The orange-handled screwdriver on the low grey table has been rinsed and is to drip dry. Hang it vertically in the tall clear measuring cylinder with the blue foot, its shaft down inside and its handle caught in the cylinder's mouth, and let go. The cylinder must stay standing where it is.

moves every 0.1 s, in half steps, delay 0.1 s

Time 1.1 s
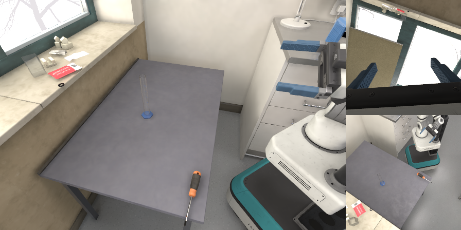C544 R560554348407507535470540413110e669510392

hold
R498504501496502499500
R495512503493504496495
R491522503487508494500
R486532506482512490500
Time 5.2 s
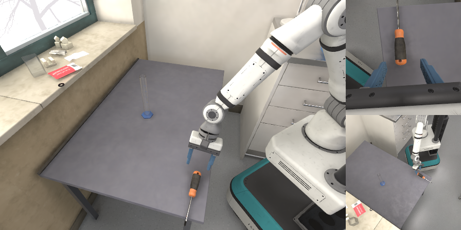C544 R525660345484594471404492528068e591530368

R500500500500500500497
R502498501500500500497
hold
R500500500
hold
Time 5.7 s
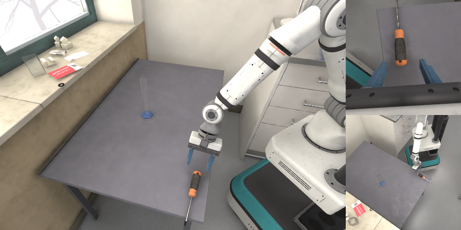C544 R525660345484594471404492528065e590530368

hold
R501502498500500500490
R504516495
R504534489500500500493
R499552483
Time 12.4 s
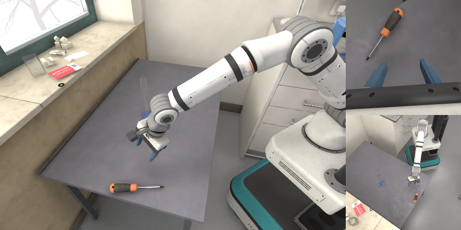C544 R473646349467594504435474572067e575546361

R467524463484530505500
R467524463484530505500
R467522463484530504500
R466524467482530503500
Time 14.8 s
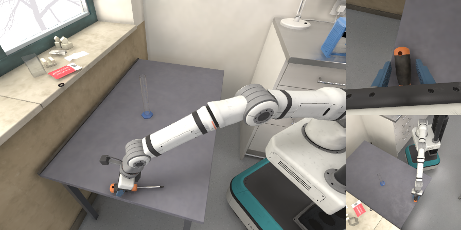C544 R450677331460592497494501600050e558588352

hold
hold
hold
R500500500500500500460
R500500500500500500460
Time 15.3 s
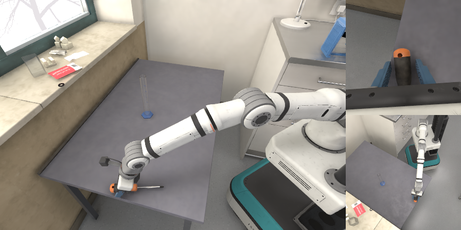C544 R449678331460592497494501600050e557591352

R500500500500500500460
hold
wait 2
R500500500500500500460
R500500500500500500462
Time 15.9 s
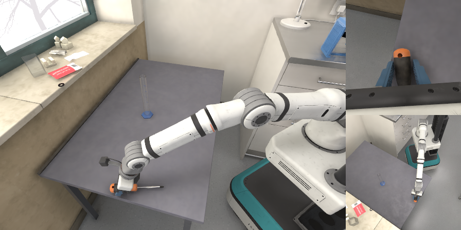C544 R449678331460592497494501600034e557591352

hold
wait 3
R500484500
R500464500
R499440504494496505500
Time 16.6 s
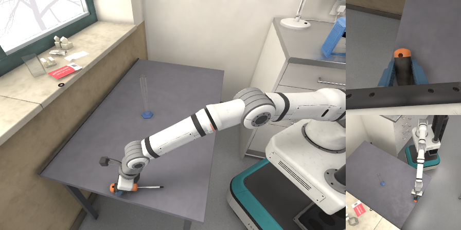C544 R449678331460592497494501600033e557590352

R497424510491492508500
R494412525488488511500
R490408541485488514500
R489408557485488514500
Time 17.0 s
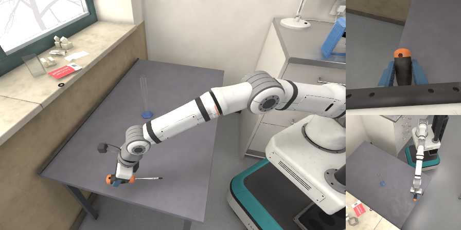C544 R448662334455589489488506599033e560577356

R490412562487488515500
R490418566487488517500
R490420572488490519500
R494422575490490520500
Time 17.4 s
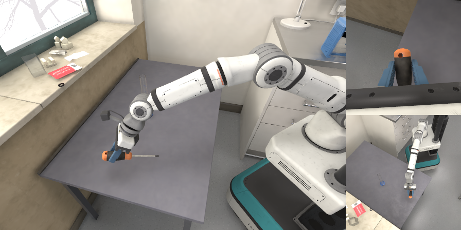C544 R445643347447581475478515596033e564563368

R496424576490492520500
R498424577489492522500
R499424577489492524500
R504422576489492524500
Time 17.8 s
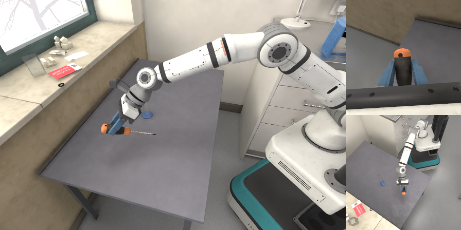C544 R444626364437569465470519593033e569554379

R506422575490492526500
R509420574489492528500
R511420572487494529500
R514418571486494531500
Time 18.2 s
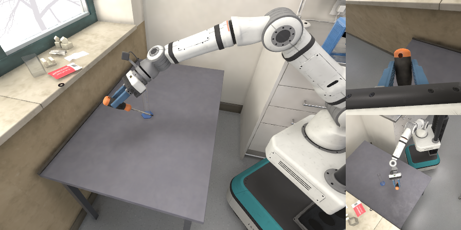C544 R445609380427552456460520590033e575548389

R516420570488494534500
R518422570488494534500
R523426570488496534500
R525428570487496536500
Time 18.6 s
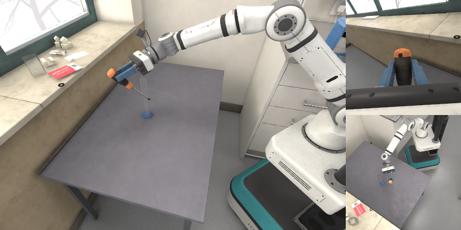C544 R449590398418525448451517585033e581544400

R528430571487496536500
R530440574488496534500
R532446574489496534500
R533456577491498537500
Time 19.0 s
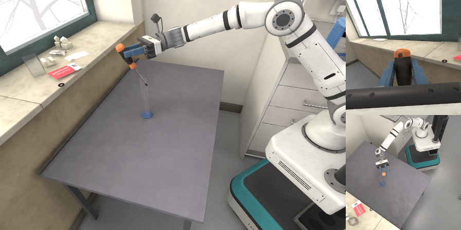C544 R454577412416501445446512583033e583544407

R533466577489498536500
R529478569491498531500
R524490560494498525500
R518496545496500520500
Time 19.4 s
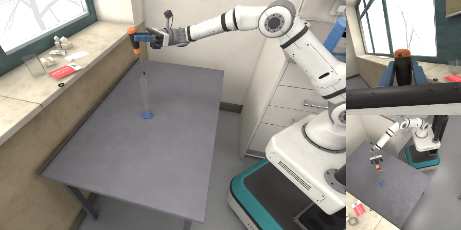C544 R462569430421474445442503582033e583552418

R510500528498500514500
R505500512498500508500
hold
hold
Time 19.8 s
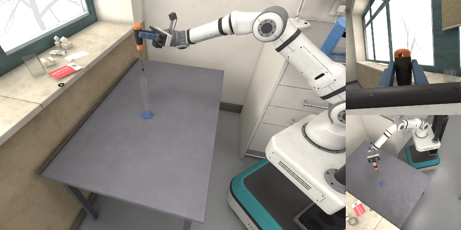C544 R464569436423466445442499582033e582555420

hold
hold
R498506499
R494516500
R491528501
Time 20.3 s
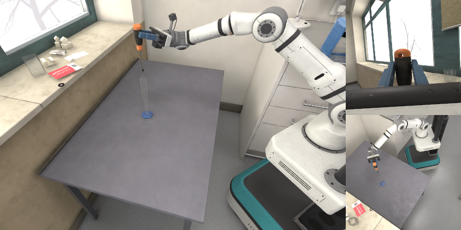C544 R464570435423466445442499582033e582555420

R496538501
R498550499
R500562500
R500570500
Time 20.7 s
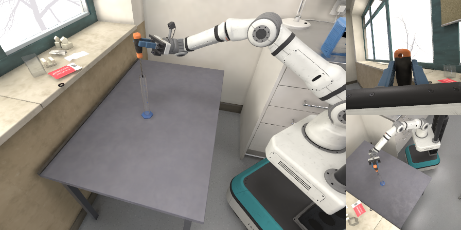C544 R463579436423466446442499582033e579560422

R500570500
R500562500
R500552500
R500536500
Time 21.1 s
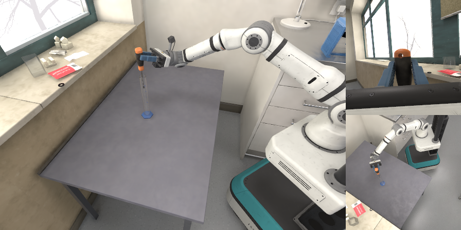C544 R463594436423466446442499582033e576567423

R500522500
R501510498
hold
R500498500
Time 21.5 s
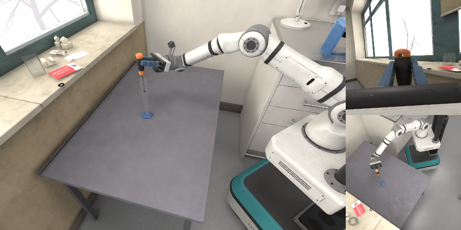C544 R463598435423466446442499582033e575571424

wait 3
R500500500
R498502501
R497504503
R498504501
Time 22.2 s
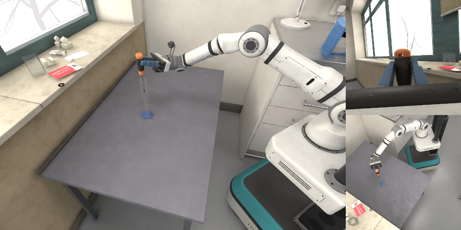C544 R462599436423466446442499582033e575571424

R500506500
R501506498
R500506500
R500506500
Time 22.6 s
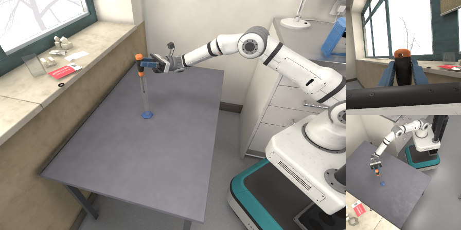C544 R462600436423466446442499582033e575572425

R500506500
R500498500
hold
hold
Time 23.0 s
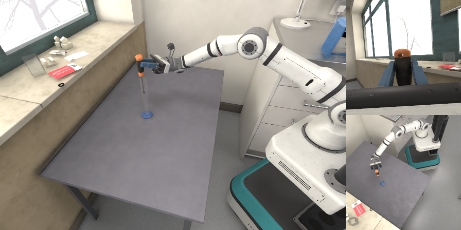C544 R462601436423466446442499582033e574573425

hold
hold
hold
R501500498500500500524
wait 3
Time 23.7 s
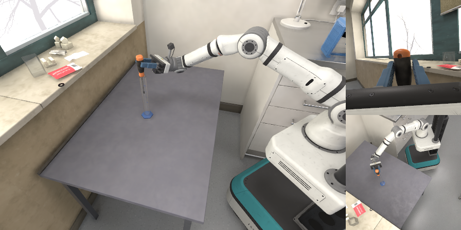C544 R462601436423466446442499582041e574573425

hold
hold
R502500501500500500515
R507498504
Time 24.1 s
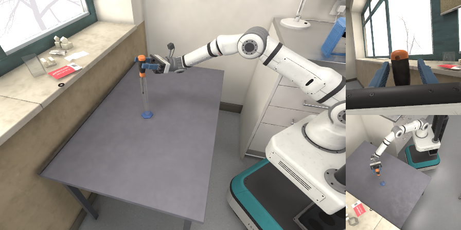C544 R462601436423466446442499582066e574573425

R515498511
R528494519
R536492526
R543482530
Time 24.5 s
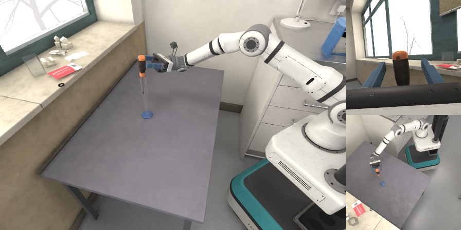C544 R466600439423466446442500582072e576571426

R546474533
R546462533
R543456530
R535458521
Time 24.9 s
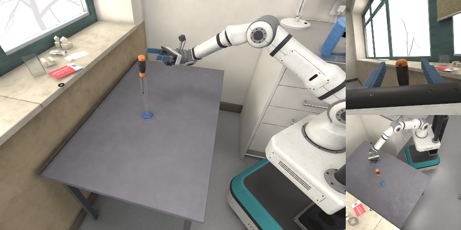C544 R476594446423466446443499582072e582564429

R524464516
R515472511
R510480507
R504490501
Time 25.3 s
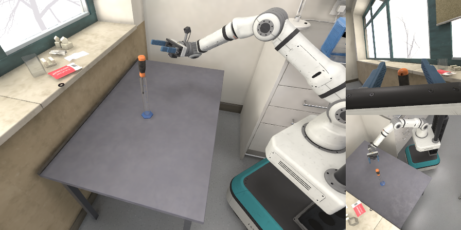C544 R481586450423466446442499582072e587558430

R500498500
hold
hold
hold
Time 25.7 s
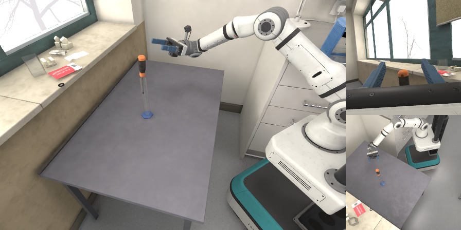C544 R481586450423466446442499582072e587557430

hold
hold
hold
hold
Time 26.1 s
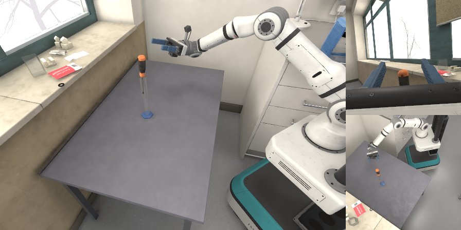C544 R481586450423466446442499582072e587557430

done
